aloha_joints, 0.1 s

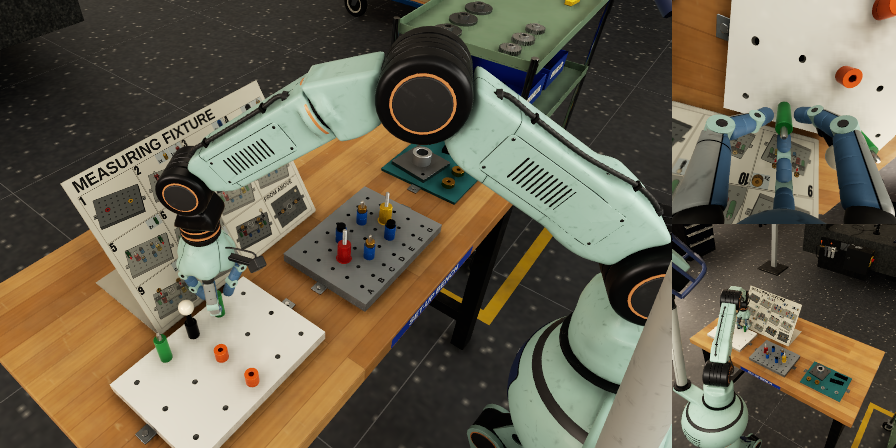R joints -28 44 76 -5 54 -48, 518 288 908, 0 0 -100, 19 98 0, 28, tips 0 -22 146, 19 11 146, -19 11 146. Torso joints 281. Base. Camera 4 610 1619, 45 -57 -69, -78 -63 1
[-0.496, 0.770, 1.321, -0.080, 0.937, -0.844, 0.20, 0.000, -0.022, 0.146, 0.019, 0.011, 0.146, -0.019, 0.011, 0.146, 0.281, 0.000, 0.000, 0.000]

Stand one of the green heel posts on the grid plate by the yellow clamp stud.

[-0.496, 0.772, 1.320, -0.081, 0.937, -0.844, 0.15, 0.000, -0.018, 0.146, 0.015, 0.009, 0.146, -0.015, 0.009, 0.146, 0.281, 0.000, 0.000, 0.000]
